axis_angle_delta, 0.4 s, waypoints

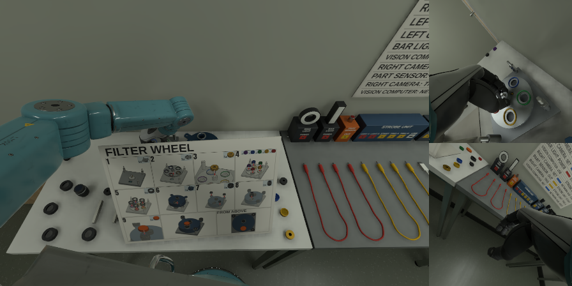R 142 -466 86, 0 0 -100, 100 0 0, 44, tips 15 17 124, 24 76 126, 7 77 125. L 505 300 39, 1 4 -100, 23 -97 -4, 8, tips 15 -32 124, 24 -57 126, 6 -52 125. Base. Head 10 52. Camera 122 13 616, 60 11 -79, 18 -98 0

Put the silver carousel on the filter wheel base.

right position: 0.1 0.0 0.0; rotation: -0.47 0.88 0.06 0.2; gripper: 4.4; thumb: 0.0 0.1 0.0; index: 0.0 0.0 0.0; middle: -0.1 0.0 0.0
left position: 0.1 0.0 -0.1; rotation: 0.24 0.68 0.69 0.6; gripper: 1.7; thumb: 0.1 0.5 0.0; index: 0.0 -0.6 0.0; middle: 0.0 -0.7 0.1
base: 0.0 0.0 0.0
